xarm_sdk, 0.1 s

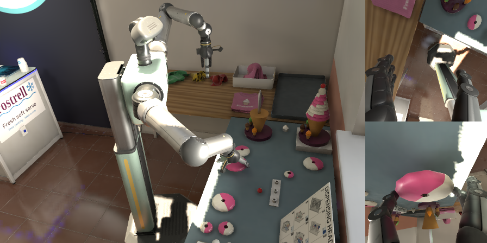R 451 -145 846, 25 47 -84, -87 49 1, 112, tips 0 -68 145, 23 87 141, 0 62 147, -23 86 141. L 347 320 1159, 0 0 -100, 0 -100 0, 126, tips 0 76 145, 23 -74 147, 0 -74 147, -23 -74 147. Base. Camera 308 -1325 1902, -7 83 -55, 100 2 -10
right.set_servo_cartesian([450.9, -144.9, 845.9, 179.3, 32.6, -119.5])
right.set_gripper_position(753)
right.move_thumb(0.0, -67.6, 144.9)
right.move_index(23.0, 86.9, 141.0)
right.move_middle(0.0, 61.8, 146.7)
right.move_ring(-23.0, 85.8, 141.5)
left.set_servo_cartesian([346.9, 319.7, 1158.6, 180.0, 0.2, -0.1])
left.set_gripper_position(850)
left.move_thumb(0.0, 75.7, 144.9)
left.move_index(23.0, -74.1, 146.5)
left.move_middle(0.0, -74.1, 146.5)
left.move_ring(-23.0, -74.1, 146.5)
base.move(0.0, 0.0, 0.0)

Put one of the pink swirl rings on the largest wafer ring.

right.set_servo_cartesian([461.5, -116.5, 885.2, 179.2, 32.6, -121.5])
right.set_gripper_position(652)
right.move_thumb(0.0, -56.8, 147.7)
right.move_index(23.0, 83.9, 143.1)
right.move_middle(0.0, 47.4, 148.6)
right.move_ring(-23.0, 80.8, 144.4)
left.set_servo_cartesian([346.8, 320.0, 1158.1, 179.9, 0.2, -0.1])
base.move(0.1, -0.1, 0.0)
